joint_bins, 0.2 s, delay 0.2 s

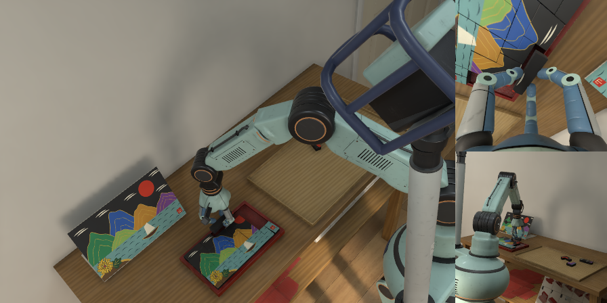R joints -32 45 80 -5 49 34, 486 314 55, 0 0 -100, 100 3 0, 27, tips 0 -24 146, 18 10 146, -17 10 146. Torso joints 278. Base. Camera -226 748 1221, 56 -40 -73, -69 -71 -13

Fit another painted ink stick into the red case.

128 127 130 127 125 130 41 128 128 128 128 128 128 128 128 128 128 128 128 128
